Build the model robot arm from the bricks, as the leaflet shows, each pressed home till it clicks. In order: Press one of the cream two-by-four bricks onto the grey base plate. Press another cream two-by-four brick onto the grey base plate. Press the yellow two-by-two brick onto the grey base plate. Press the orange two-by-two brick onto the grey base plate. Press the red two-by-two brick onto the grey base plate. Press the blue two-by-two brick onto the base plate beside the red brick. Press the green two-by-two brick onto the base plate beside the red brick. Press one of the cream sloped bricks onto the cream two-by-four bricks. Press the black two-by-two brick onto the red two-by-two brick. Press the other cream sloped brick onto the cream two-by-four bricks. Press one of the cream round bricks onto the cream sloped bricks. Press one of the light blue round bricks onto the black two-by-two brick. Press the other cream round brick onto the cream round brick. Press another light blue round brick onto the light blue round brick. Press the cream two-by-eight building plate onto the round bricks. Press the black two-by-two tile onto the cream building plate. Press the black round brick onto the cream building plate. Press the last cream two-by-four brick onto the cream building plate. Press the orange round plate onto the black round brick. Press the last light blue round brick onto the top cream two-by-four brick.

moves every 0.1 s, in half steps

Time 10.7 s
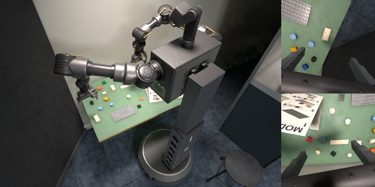C549 R499752534500600500420500439110e545658566 L411768455500600500420500439110e413649418

hold
R506494500
R513486501500502500500e507480504
R528468498499504499500e518458510
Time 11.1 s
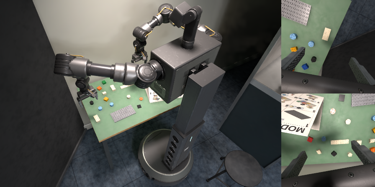C549 R501750534500600500420500440110e546656566 L411768455500600500420500439110e413649418

R544450496496504499500e529446515
R559434494494506497500
R566424495494508497500
R570418493496508496500
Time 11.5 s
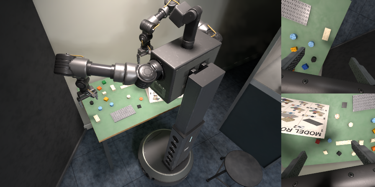C549 R514736533501600497417499444110e555645571 L411768455500600500420500439110e413649418

R570416490494508495500e559424515
R569416489494508495500e563416508
R567414490493508496500e573424509
R569414495493508496500e580436510
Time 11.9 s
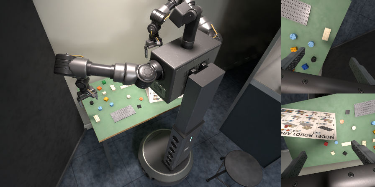C549 R528718531503600492414499449110e568629574 L411768455500600500420500439110e413649418

R571414499493508496500
R572418497494508495500
R572420494494508495500
R572420492494508495500
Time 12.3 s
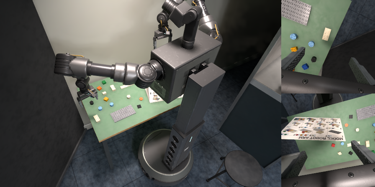C549 R543700531505599488411499454110e587617575 L411768455500600500420500439110e413649418

R569418492493508496500
R569416492494508497500e598456486
R566416492496508496500e594460482
R566418492494508495500e594468479
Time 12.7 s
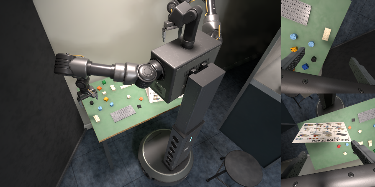C549 R557683529506599485408499460110e607608573 L411768455500600500420500439110e413649418

R566418495493508496500
R562426496493508496500
R552438496496506496500
R538454496496504496500
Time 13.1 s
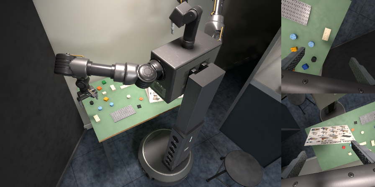C549 R570668529506598481406499465110e625605568 L411768455500600500420500439110e413649418

R524468497 L500500500
R511482499
hold
R501500501
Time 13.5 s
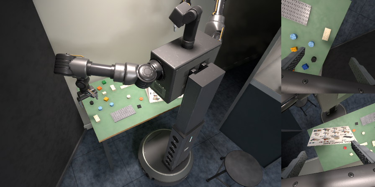C549 R572665529507598480406500465110e629604567 L411768455500600500420500439110e413649418

hold
hold
hold
hold
L499498499
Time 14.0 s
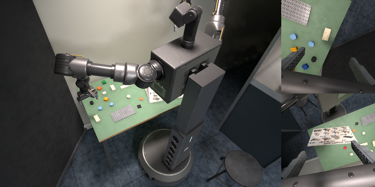C549 R572665529508598480406500465110e629604567 L411768455500600500420500439110e413649418

L496496496500498500500
L491494492
L488490489500496503500
L485486484500494503500e504484487
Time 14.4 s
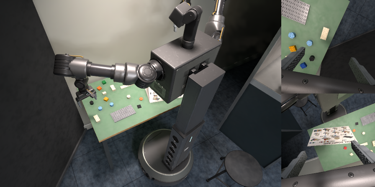C549 R572665529508598480406500465110e629604567 L409767454499600500422499437110e414648416

L482482481500492503500
L479480479500492506500
L477478472500490506500e505482470
L477476469502490504500e507480468
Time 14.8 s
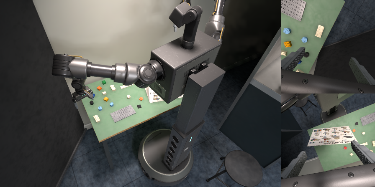C549 R572665529508598480406500465110e629604567 L404762448496600500426497432110e415644411

L477474466500488503500e508480464
L477474463500486503500e509482460
L476474460503484503500e512484454
L481476459503484503500e513484450
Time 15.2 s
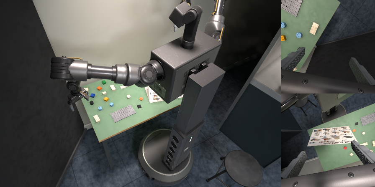C549 R572665529508598479406500465110e629604567 L400757440494600502434497425110e417640402

L485478457503484503500e514486448
L487480454504482501500e515490447
L492484455503482500500
L496488456504482498500
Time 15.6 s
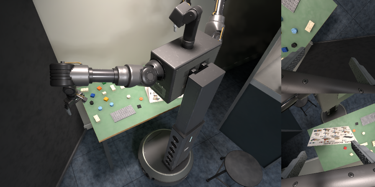C549 R572665529508598480406500465110e629604567 L397753431493600504444499417110e420638391

L502494456504482498500
L506500457504484498500
L511504461505484497500
L517510466505486494500e517522451
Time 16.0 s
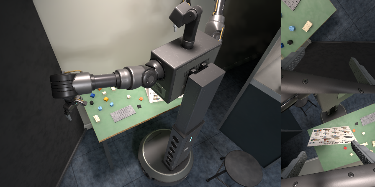C549 R572665529508598479406500465110e629604567 L399753422495600507455504411110e424641378

L522516472507488493500e517532451
L527522479507488493500e516536455
L532526488505490491500e513544458
L535528497506492490500e510548468
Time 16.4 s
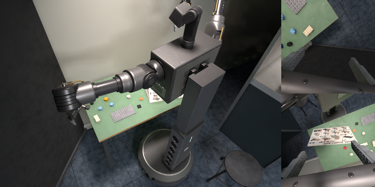C549 R572665529508598480406500465110e629604567 L405758418500599512463511408110e428648369

L537530509508494488500e507550474
R500500500 L542532519508498488500e506556478
L544532529508500488500e501554490
L545530537508502488500e497556497
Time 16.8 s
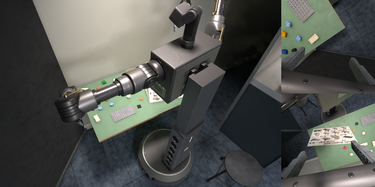C549 R572665529508598480406500465110e629604567 L414764423508598518465520408110e429659364

L545526543508506488500e492554506
L543522551508508488500
L543520554508510488500
L541514556506512490500e485546526
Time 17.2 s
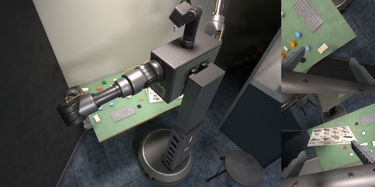C549 R572665529508598480406500465110e629604567 L423769434518596523462528412110e427670367

L537508560504514493500e481538537
L535504560504516496500e478528542
L532500558504518496500e478522545
L526494555503518497500e479516548
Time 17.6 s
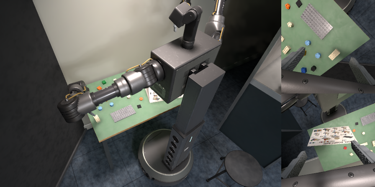C549 R572665529508598480406500465110e629604567 L430770446524594523452532418110e423677375

L520492553500520500500e477510552
L517488547500520503500e479502551
L512484543499520504500e480494549
L508482539497518506500e480488552
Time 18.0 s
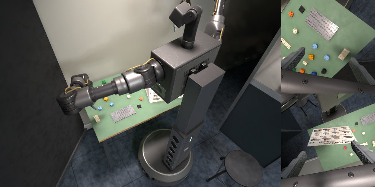C549 R572665529508598480406500465110e629604567 L433767456525595518440530426110e418677386

L502480537497518506500e482482551
L497478530496518507500e484478548
L491476525496516510500e486472546
L489474522495516512500e487466545
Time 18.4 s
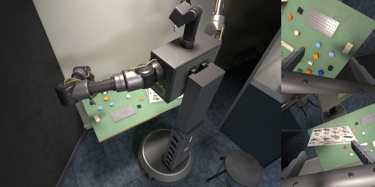C549 R572665529508598480406500465110e629604567 L432762462521597513430524433110e415673396

L485474516495514512500e489468539
L485474514495512512500e489466536
L482474511495512512500e493464532
L481474507494510510500e496464529
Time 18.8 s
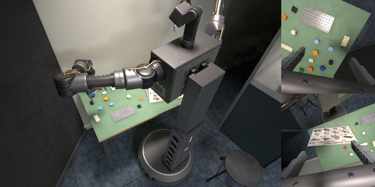C549 R572665529508598480406500465110e629604567 L428757465514599507422516439110e413665403

L481474507494508510500e496464526
L479474505495508512500e498466523
L480476504495506512500e500470521
L482478500496506510500e502474518
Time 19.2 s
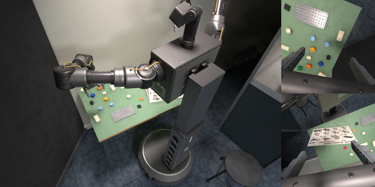C549 R572665529508598480406500465110e629604567 L424752466506600503418507443110e413658408

L484478499495504509500e501474514
L486482501496504507500e501478511
L489486501497502506500e502482513
L490488499499502504500e502486504
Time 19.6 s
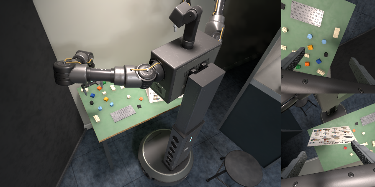C549 R572665529508598480406500465110e629604567 L421748466501600501417502445110e413654411

L493492499499502504500e502490507
L496496499
hold
hold
hold
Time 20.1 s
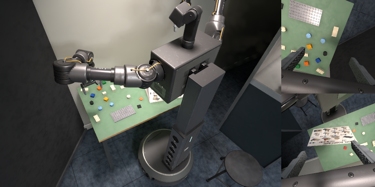C549 R572665529508598480406500465110e629604567 L420747466500600500416500446110e413652411

L500510497499500499460
L498526493499500499460
L495548490500500500460
L495568488500500500460e496550496
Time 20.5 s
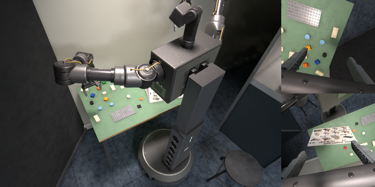C549 R572665529508598480406500465110e629604567 L420752465500600500416500446092e413655411

L493586483500500500462e496560496
L492598479
L490600478e501564496
L492604479
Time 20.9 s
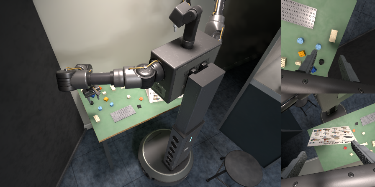C549 R572665529508598480406500465110e629604567 L418772461501600499416500446054e412668411

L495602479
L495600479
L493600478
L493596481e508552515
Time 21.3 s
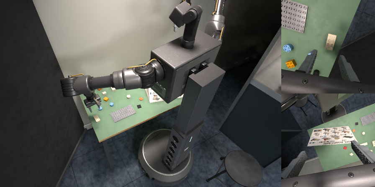C549 R572665529507598480406500465110e629604567 L417794456501600499416500446054e413681413

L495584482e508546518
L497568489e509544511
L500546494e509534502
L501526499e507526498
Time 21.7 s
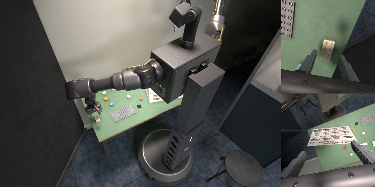C549 R572665529508598480406500465110e629604567 L416810453501600499416500446054e415690416

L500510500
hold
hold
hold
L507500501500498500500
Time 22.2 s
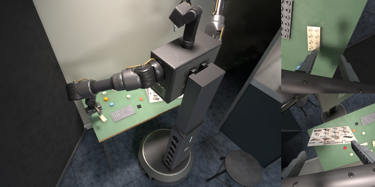C549 R572665529508598480406500465110e629604567 L416811453500600500416500446054e416692416

L519500503501494501500
L536502502501490501500
L550504501500486500500
L550510501500484500500
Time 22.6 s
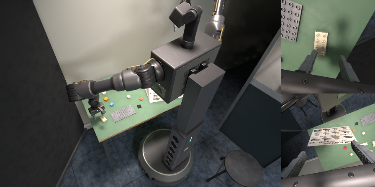C549 R572665529508598480406500465110e629604567 L423811454500600500420500440054e416693415

L543516500500486500500
L527528500500490500500
L511536502500494500500
L503532500500496500500
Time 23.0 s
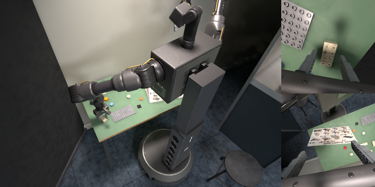C549 R572665529508598480406500465110e629604567 L429817454500600500425500434054e418698417

L500520500
L500510500
hold
hold
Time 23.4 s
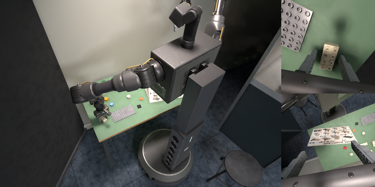C549 R572665529508598480406500465110e629604567 L429820454500600500426500433054e419700418

L500500500500500500460
L500500500500500500460
L500500500500500500460
L501500499500500500465
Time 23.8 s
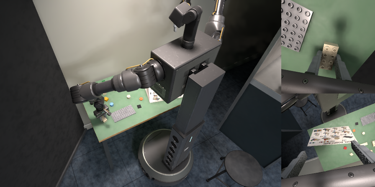C549 R572665529508598480406500465110e629604567 L429820454500600500426500433030e419700418

hold
hold
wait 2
L500486500
L500472500
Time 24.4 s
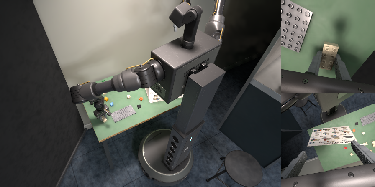C549 R572665529508598480406500465110e629604567 L429819454500600500426500433030e418700417

L504460501500508500500e490470496
L511456502500518500500
L516464503499528499500
L517478502499536499500
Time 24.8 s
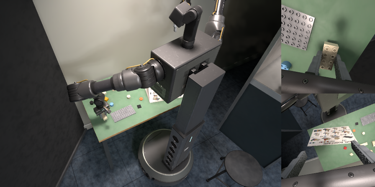C549 R572665529508598480406500465110e629604567 L431811454500600500420500440030e416694416

L520488502500544500500
L524492500500548500500
L527496503500554500500
L531498504500558500500e498496523
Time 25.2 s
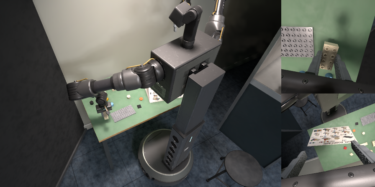C549 R572665529508598480406500465110e629604567 L436809455500600500403500474030e416693417

L534498504500560500500e500500524
L536498505500562500500e502508510
L533500505500562500500e505514507
L534502504500562500500
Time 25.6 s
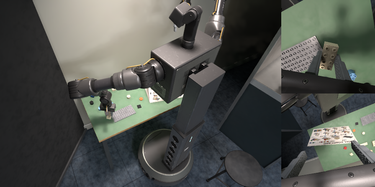C549 R572665529508598480406500465110e629604567 L443808456500600500402500520030e416694420

L534502504500562500500
L536500505500562500500
L533502505500558500500e506516511
L528506501499552499500e506516508
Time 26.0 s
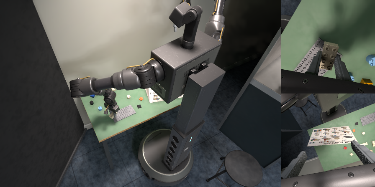C549 R572665529508598480406500465110e629604567 L450809457500600500420500561030e417697424

L521508500500546500500
L517510502500542500500
L514516502500538500500
L510520501500532500500
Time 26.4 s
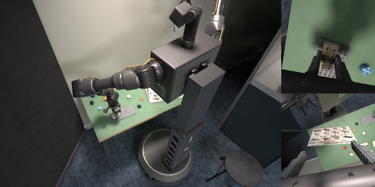C549 R572665529508598480406500465110e629604567 L454811457500600500443500583030e418699427

L508522500500518500500
L506522500500506500500
L501516499
hold
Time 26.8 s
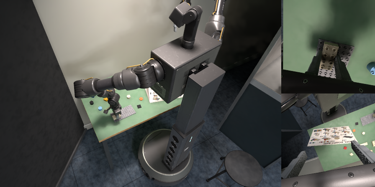C549 R572665529508598480406500465110e629604567 L456816457500600500451501587030e420702428

hold
hold
L501502501
L500508503
L500508503
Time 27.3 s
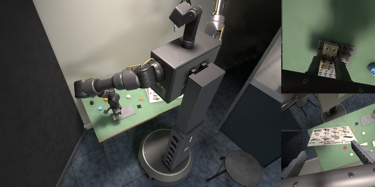C549 R572665529508598480406500465110e629604567 L455816457500600500451500587030e420703429

L500506503
hold
L500500503
L501500501
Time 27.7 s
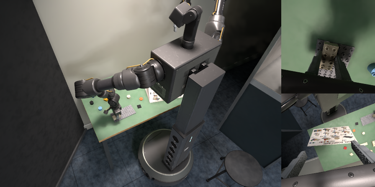C549 R572665529508598480406500465110e629604567 L455817458500600500451500587030e420703429

L503500500
L500500497
L496500496
L497502495
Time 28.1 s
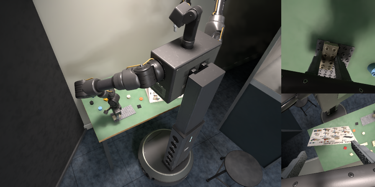C549 R572665529508598480406500465110e629604567 L455817457500600500451500587030e420703429

L501502496
L501502499
L500504503
L500512503
